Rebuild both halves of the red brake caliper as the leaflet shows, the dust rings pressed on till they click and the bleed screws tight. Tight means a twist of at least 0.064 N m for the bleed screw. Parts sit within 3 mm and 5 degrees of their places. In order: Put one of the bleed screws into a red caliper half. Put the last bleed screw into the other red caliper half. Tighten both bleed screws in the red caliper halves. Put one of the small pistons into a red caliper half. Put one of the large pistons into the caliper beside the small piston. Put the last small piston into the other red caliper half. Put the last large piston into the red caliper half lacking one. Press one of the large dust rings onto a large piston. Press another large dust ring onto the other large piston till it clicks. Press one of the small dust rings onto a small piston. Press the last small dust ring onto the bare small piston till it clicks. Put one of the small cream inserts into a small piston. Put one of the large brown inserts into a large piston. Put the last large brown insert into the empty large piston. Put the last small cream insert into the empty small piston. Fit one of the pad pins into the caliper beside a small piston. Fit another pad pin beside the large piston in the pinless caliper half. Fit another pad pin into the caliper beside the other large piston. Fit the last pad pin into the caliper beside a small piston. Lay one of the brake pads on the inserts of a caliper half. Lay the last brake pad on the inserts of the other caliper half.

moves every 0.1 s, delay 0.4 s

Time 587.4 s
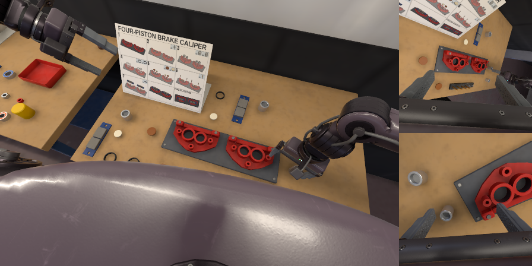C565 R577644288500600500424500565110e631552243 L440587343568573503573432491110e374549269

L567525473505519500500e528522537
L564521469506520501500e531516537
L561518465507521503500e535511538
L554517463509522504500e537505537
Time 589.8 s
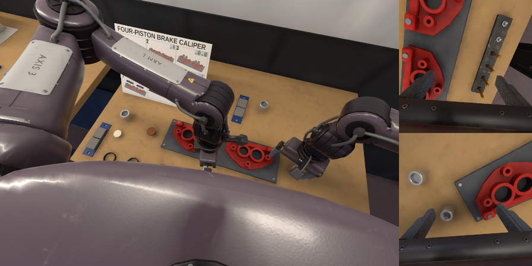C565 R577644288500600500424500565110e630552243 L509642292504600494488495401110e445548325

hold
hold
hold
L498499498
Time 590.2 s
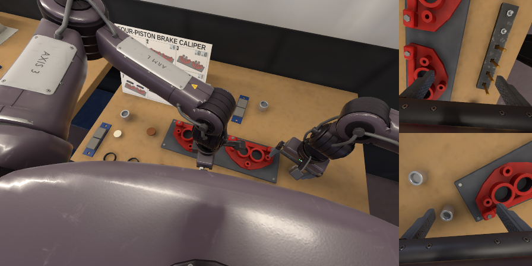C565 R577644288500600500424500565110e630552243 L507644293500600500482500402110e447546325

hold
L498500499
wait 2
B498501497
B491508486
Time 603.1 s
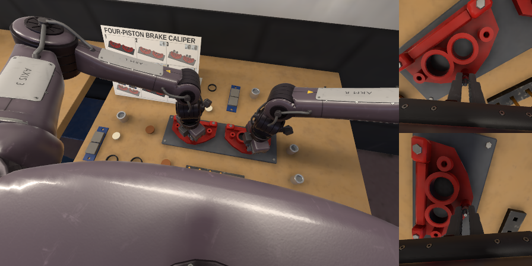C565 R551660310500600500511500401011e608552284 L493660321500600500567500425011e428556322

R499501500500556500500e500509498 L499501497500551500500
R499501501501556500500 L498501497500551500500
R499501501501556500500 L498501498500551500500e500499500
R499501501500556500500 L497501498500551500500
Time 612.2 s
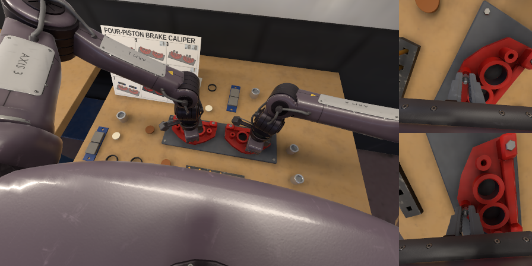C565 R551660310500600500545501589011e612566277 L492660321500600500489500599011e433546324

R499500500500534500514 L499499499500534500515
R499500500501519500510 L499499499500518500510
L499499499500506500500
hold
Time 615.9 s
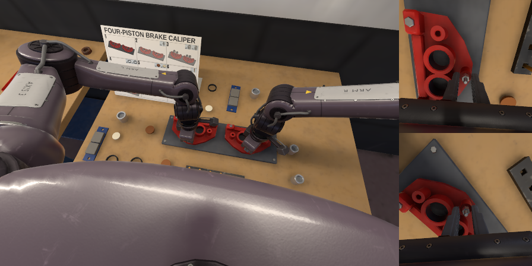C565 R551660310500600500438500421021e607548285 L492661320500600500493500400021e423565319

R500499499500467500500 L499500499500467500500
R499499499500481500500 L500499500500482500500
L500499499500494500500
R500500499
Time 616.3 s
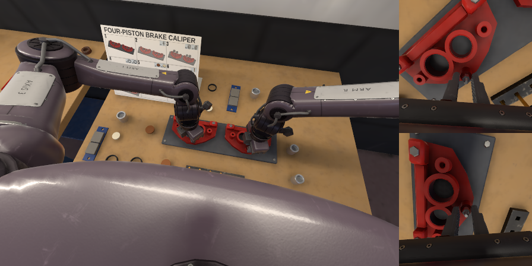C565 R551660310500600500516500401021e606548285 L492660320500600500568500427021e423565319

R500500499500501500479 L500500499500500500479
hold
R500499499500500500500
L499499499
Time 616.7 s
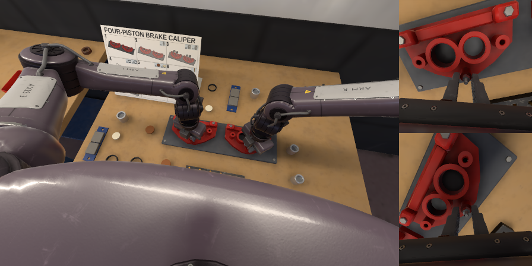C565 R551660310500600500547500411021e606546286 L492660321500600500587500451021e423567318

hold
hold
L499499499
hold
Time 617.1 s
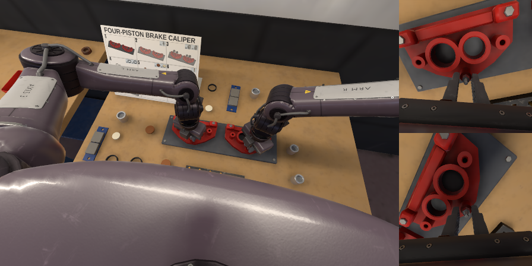C565 R551660310500600500546500411021e606546286 L492660320500600500588500452019e423567318

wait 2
R499499500501523500500 L499499499500523500500e503492503
R499500500501546500500 L499499499500547500500
R499500500501555500500 L499499499500555500500
R499499500501555500500 L499499499500555500500e503489504
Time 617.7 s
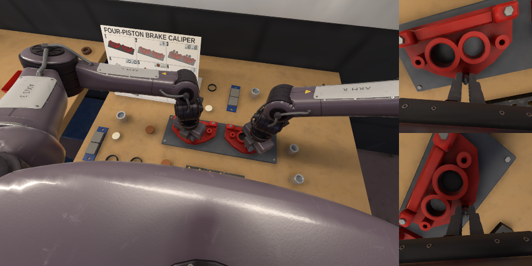C565 R551660310500600500546500411011e606546286 L492660321500600500588500452011e423567318

R499499500500555500500 L499499499500555500500
R499500501500555500500 L498499499500555500500e506488504
R499500501501555500500 L498499499500555500500
R499500501501556500500 L498499499500555500500e507486504
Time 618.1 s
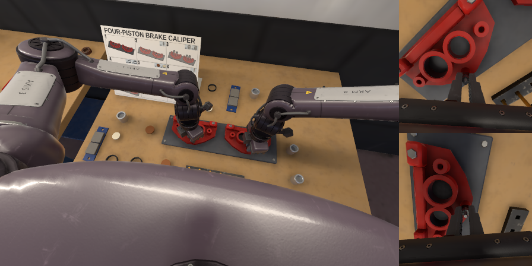C565 R551661310500600500493500400011e607550284 L492661321500600500549500413011e424564319

R499500501501555500500 L499499499500554500500
R499499501501555499500e500509498 L499499500500555500500
R499499501500555499500 L499499500500555500500
R499500501501555500500 L499499500500555500500
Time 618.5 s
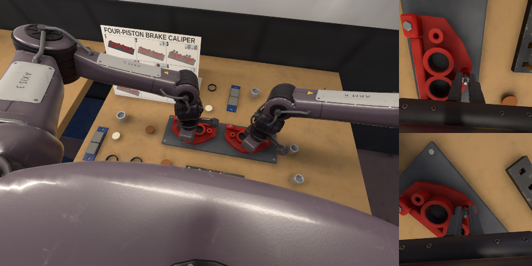C565 R551660310500600499422500438011e609556282 L492660321500600500468500405011e426559321

R499500501501555500500 L499499500500555500500e509485503
R500500501500555500500 L499499500500555500500
R500500501500555500500 L499499500500555500500
R500499501501555499500e500507498 L499499500500555500500e505493501
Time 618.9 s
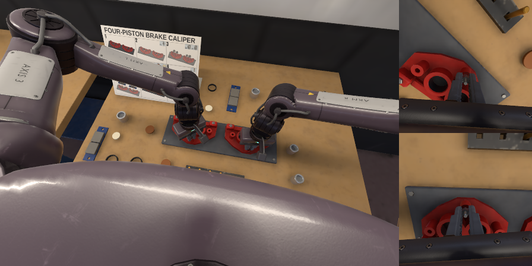C565 R551660310500600499401500516011e610560280 L492661321500600500409500460011e429553323

R500500501501555499500 L499499500500555500500e501497500
R500500501500555500500e498500502 L499499500500555500500e500500501
R500500500500555500500 L499499500500555500500e500500500
R500500500500555499500 L499499500500554500500e500501500
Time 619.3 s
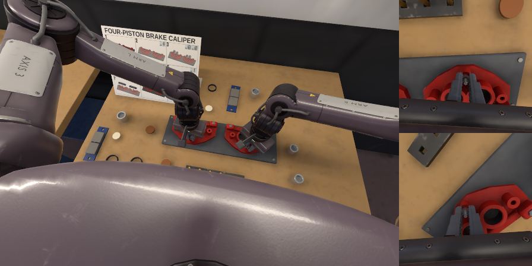C565 R551661310500600499446500584011e611565278 L492661321500600500409500541011e433548324

R500500500500555499500e499497503 L500499500500554500500e499501500
R500499500500555500500 L500499499500555500500e501499500
R500500500500555500500 L500499499500555500500e500500500
R500500500500553500500e498499502 L500499499500553500500
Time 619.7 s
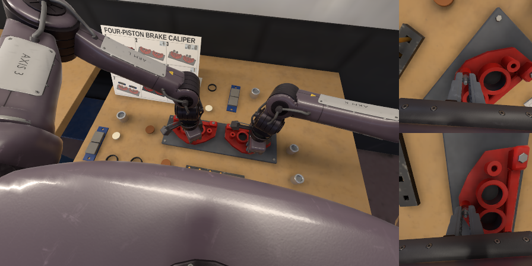C565 R551661310499600499516501599011e612566277 L492661321499600500459500591011e433547324

R500499500500545500500 L500499499500545500500e504495501
R499499500500534500514 L500499499500534500514
R499499500500518500510 L499499499500518500510
R499499500500506500500 L499499499500506500500
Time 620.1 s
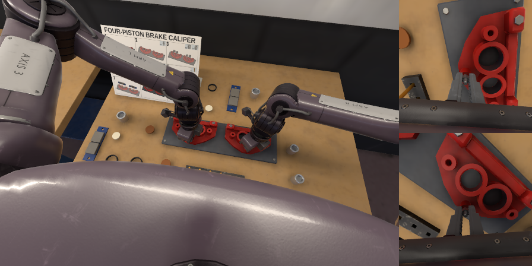C565 R551660310500600500589501546011e612567276 L492661321500600500549500587011e433547324

hold
hold
hold
hold
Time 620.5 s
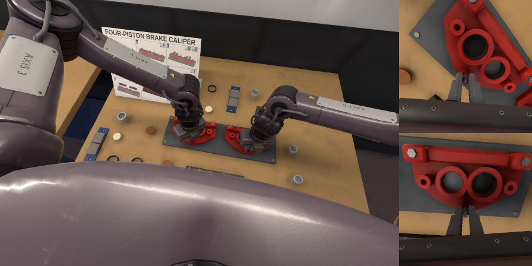C565 R551662310500600500600500497011e612568276 L492662321500600500585500553011e434546324

hold
hold
R500500499501477500500 L500499499500477500500
R500500499501453500500 L500499499500454500500
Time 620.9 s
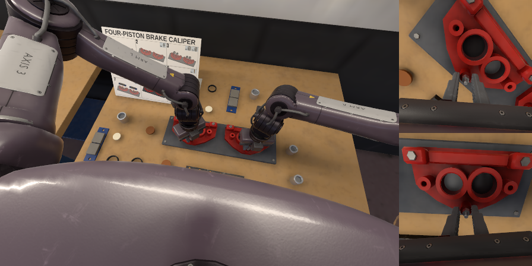C565 R551662310499600500600501495021e611568276 L492662320500600500586500551021e434546324

R499499499500445500500e497490507 L499500499500446500500
R499499499500445499500 L499500499500445500500
R499499499500445500500 L499500499500445500500
R499499498500445500500 L499499499501445500500
R500499499500445500500e496489507 L500499499501445500500
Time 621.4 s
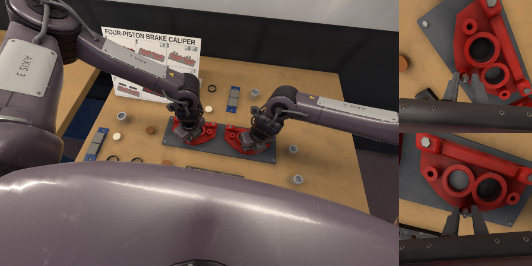C565 R551662310499600500598501519021e611566277 L492662320500600500571500570021e432549323

R500499499500446500500 L500499499500445500500
R500499499500446500500 L499500499500445500500e496512497
R499500499500445500500 L499500499500445500500
R500500499500445500500e496487507 L500500499500446500500
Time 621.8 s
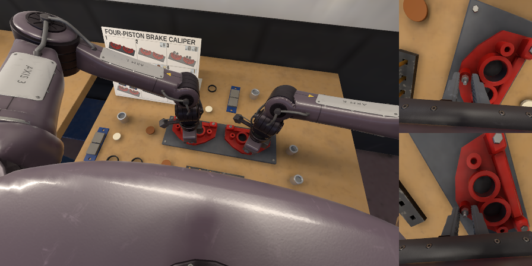C565 R551662310500600500551501586021e611562279 L492662320500600500496500600021e428556322

R500499499501445500500 L500499499500445500500
R500499499501445500500 L500499499501445500500
R499499498500445500500 L500500499500445500500e498509497
R499499499500445500500 L500500499500445500500
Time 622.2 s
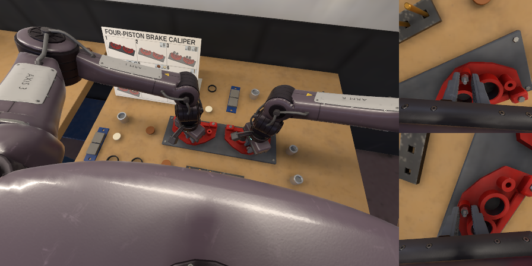C565 R551662310500600499462501592021e609558281 L492662320500600499417500556021e425561320

R500499500500445500500e492487508 L500499499500445500500e501501500
R500500499500445500500e496493504 L499499499500445500500
R500499499500445500500 L500499499500446500500e501501500
R500499499500446500500e500502500 L499500498500446500500e502499501
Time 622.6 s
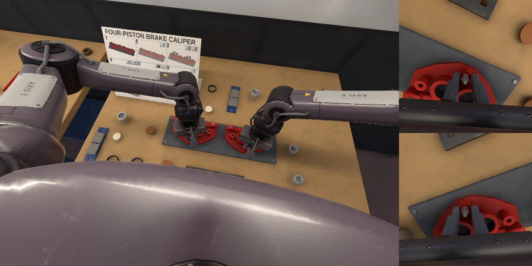C565 R551662310500600500406500533021e608553284 L492662320500600500403500476021e424566319

R500499500500446500500 L500499499500445500500
R500500498500445500500e501503499 L500499499500445500500e502499501
R499499499500445500500 L499500499500445500500
R500500499500445500500e499500500 L500499500500445500500e501501500
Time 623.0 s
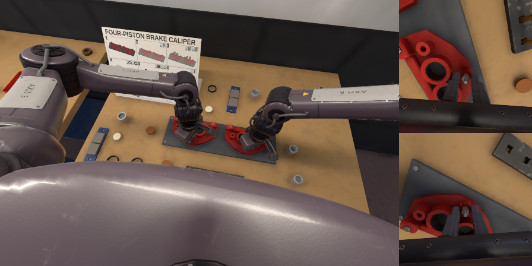C565 R551662310500600500412500452021e606549286 L492662320500600500453500412021e423567318

R500499500500447500500e500501500 L499500499499447500500e504496502
R500499499500456500500 L500499499500456500500
R500499499500467500500 L500499498500467500500
R500499499500481500500 L500499498500481500500
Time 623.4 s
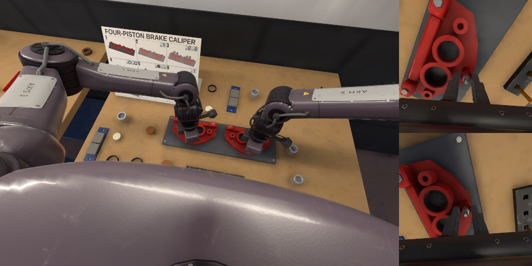C565 R551662310500600500476500403021e606549286 L492662321501600500533500406021e423567318

hold
R499499499 L500500499
R499500499500500500479 L500500499500501500479
hold
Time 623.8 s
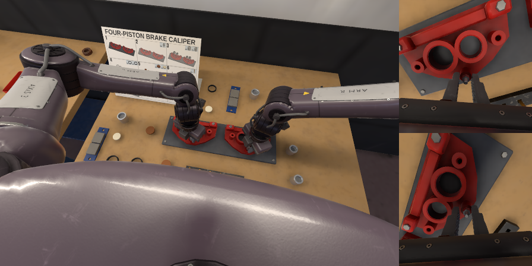C565 R551662310500600500536500407021e605548286 L492662320500600500582500442021e423568318

L499499499500500500500
hold
R499499500
hold
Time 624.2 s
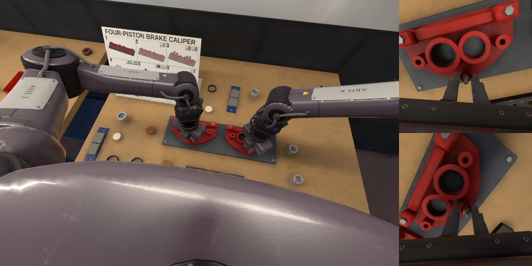C565 R551662310500600500547500412021e605547286 L492662320500600500587500451021e423568318

hold
hold
R499499500501524500500 L499499499500523500500
R499499500501547500500 L499500499500546500500e505491504
R499499500501555500500 L499500499500555500500
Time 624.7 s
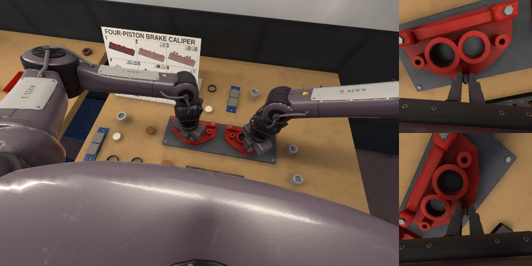C565 R551662310500600500547500412011e605547286 L492662320500600500587500451011e423568318

R499499500501555500500 L499499499500555500500
R499499500501555500500 L499499499500555500500e507487505
R499499501501555500500 L499500499500555500500
R499499501501556500500e503510496 L499500499500555500500
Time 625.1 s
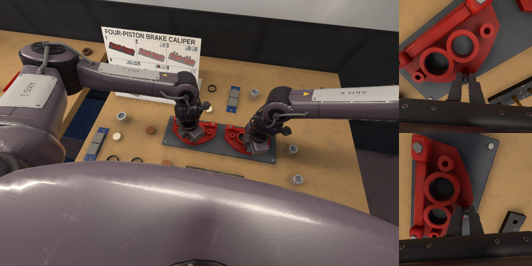C565 R551662310500600500514500401011e606550285 L492662320500600500566500425011e423566319

R499499501501555500500 L499500499500554500500
R499499501500555500500 L499499499500555500500e508487504
R499499501501556500500 L499499499500555500500
R499499501501556500500 L499499499500555500500e508484504
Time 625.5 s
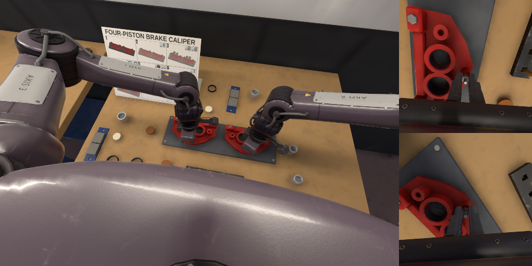C565 R551662310500600500436500423011e609556283 L492662320500600500488500401011e425561320

R499499501501555500500 L499499499500555500500
R500499501501555499500 L499500499500555500500
R500499501500556499500e500508498 L499500499500555500500e510486503
R500499501500556500500 L499499499500555500500
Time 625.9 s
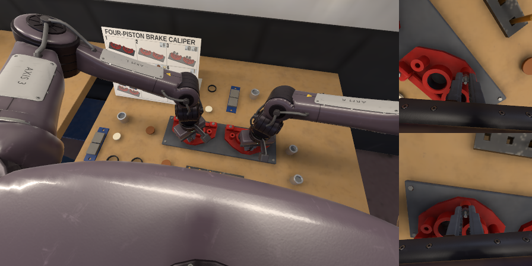C565 R551662310500600499400500506011e610560280 L492662320500600500413500450011e428556322

R500499501501555500500 L499499499500555500500e504494501
R500499501501555499500 L499499499500555500500e498502500
R500499500500555499500 L499499499500555500500e498501501
R500499500500555500500e499500501 L499499499500555500500e501500500
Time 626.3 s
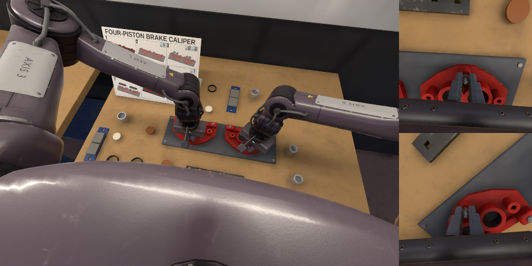C565 R551662310500600499438501578011e611565278 L492662321500600500405500531011e432549323

R500499500500556500500 L499500499500555500500e501499501
R500499500500556499500 L499499499500554500500e498502500
R500499500500555499500e499499502 L499499499500554500500e500501500
R500499500500555500500e499497502 L499499499500555500500e500501501
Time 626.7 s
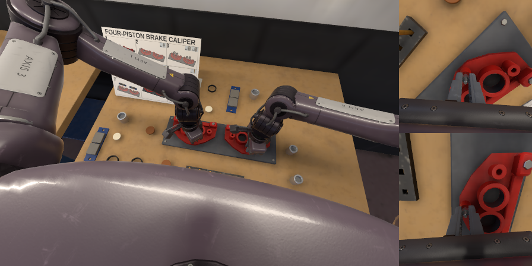C565 R551662310500600499515501599011e611568276 L492662320500600500459500591011e433548323

R500499500501554500500 L499499499500554500500
R500499500500545500500 L499499499500545500500
R499499500500533500515 L499499499500533500515
R499499500501518499510 L499499500500518500510
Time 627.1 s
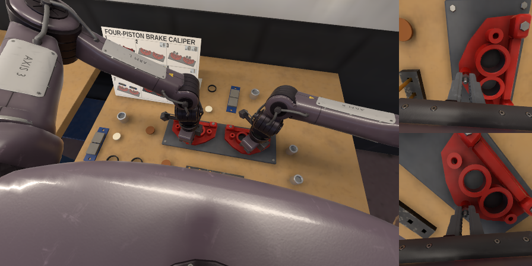C565 R551662310500600499584501555011e611568276 L492662320500600500540500592011e433548323

R499499500501506500500 L499499500500506500500
R499499500500501500500
hold
hold
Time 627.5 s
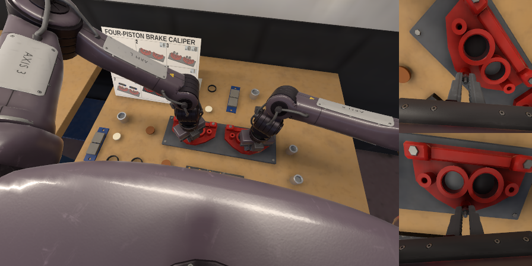C565 R551662310499600500600501501011e611571275 L492662320500600500583500556011e434546324

hold
hold
hold
hold
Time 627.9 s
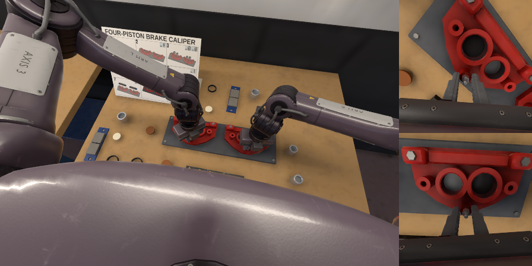C565 R551662310500600500600500495021e611571275 L492662321500600500586500551021e435545324

R500499498
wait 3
R500500499500477500500e499494504 L499500498500477500500
R500500499500454500500 L499500499500454500500
R499499500500446500500 L499500499500446500500
R499499499500445500500e498489507 L500499499500445500500
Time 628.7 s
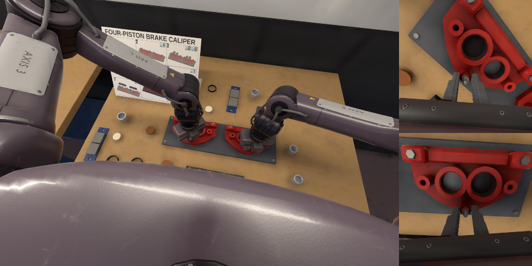C565 R551662310500600500600500496021e612571275 L492662321500600500586500552021e435545324

R500499499500445500500 L500499499500445500500
R499499499500445500500 L499500499500445500500
R499499498500445500500 L499500499500445500500
R499499499500445500500 L500499499500445500500
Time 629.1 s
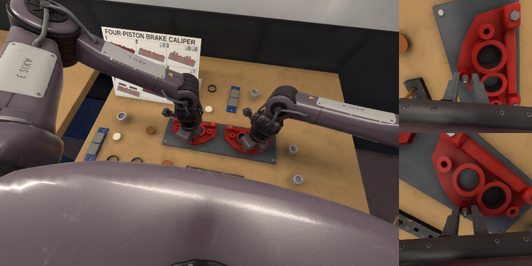C565 R551662310500600500582500557021e611568276 L492662320500600500537500593021e432550323

R500499499500445500500e497489506 L500499499500446500500e497511498
R500500499500445500500 L499500499500446500500
R500499500500445500500 L499500499500445500500
R500499499500446500500e497489506 L500500498500445500500
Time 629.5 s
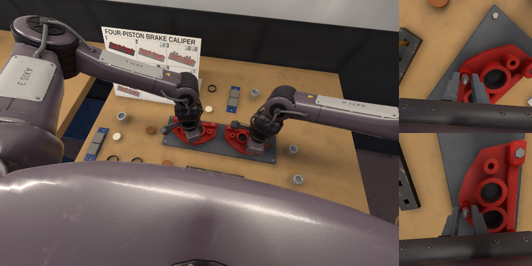C565 R551662309500600499523501597021e611564278 L492662320500600500465500594021e428556322

R499499499500445501500 L500499499500445501500
R499499499500445500500 L500499499500445501500
R500499499501445500500e495488506 L500500499500445500500e498509497
R500500499500445500500 L499500499500445500500
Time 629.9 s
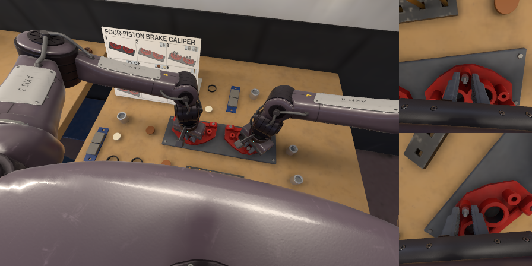C565 R551662310500600499435501576021e610560281 L492662320500600499404501528021e425562320

R500500499500445500500 L499499499500445500500e501500500
R500499499500445500500 L499499499500445500500
R500499499500445500500 L501499499501445500500e502499501
R500499499500445500500e497496502 L500500498500445501500e502500501
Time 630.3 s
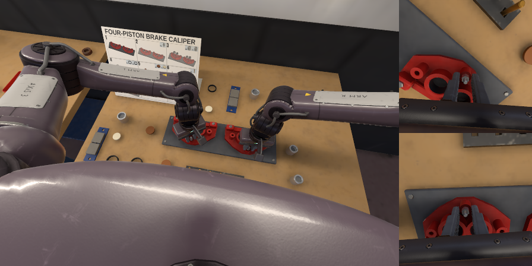C565 R551662310501600500400501503021e608554283 L492662320500600499415500447021e423567318

R500499499500445500500 L500499499500445500500e502501500
R500499499500446500500e500501500 L499500499500445500500e501498501
R499499499500445500500e502503499 L499499499500445500500
R500500498500447500500e501504499 L500499499500447500500e501501500
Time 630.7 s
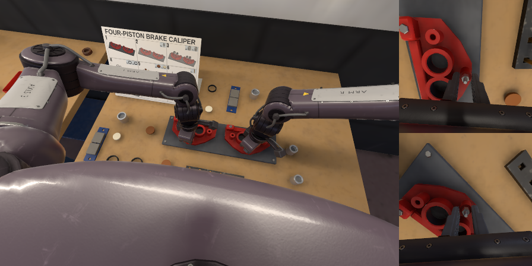C565 R551662310501600500431500428021e606549285 L492662320500600500482500402021e423567318

R500499499500456500500 L500500499500456500500e503496502
R500500499500467500500 L500499500500467500500
R500500499500481500500 L500499499500482500500
R499499499 L499500499500494500500
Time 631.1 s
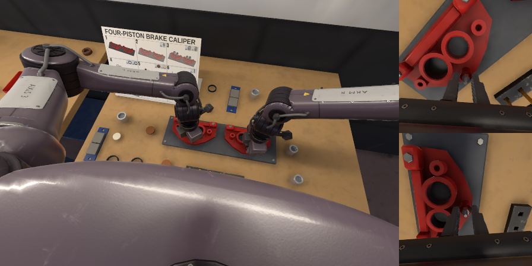C565 R551662310500600500507500400021e606549285 L492662320500600500561500421021e423568318

hold
R500499499500500500479 L499499499500500500479
hold
L500499499
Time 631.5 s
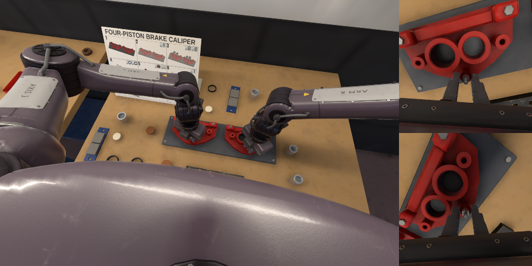C565 R551662310500600500546500411021e606548286 L492662320500600500587500451021e423567318

hold
hold
hold
hold
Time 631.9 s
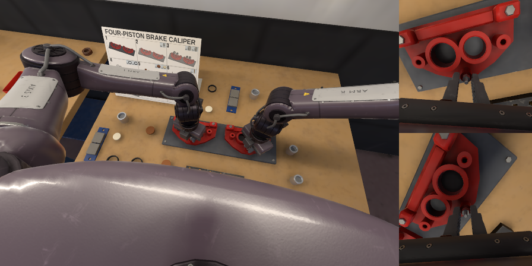C565 R551662310500600500547500412012e606548286 L492662320500600500588500452021e423568318

hold
R499500499500524500500 L499500499500523500500
R499500499500547500500 L499500499500546500500
R499500499500554500500 L499500499500555500500e505487505
R499500500500555500500 L499500499500555500500
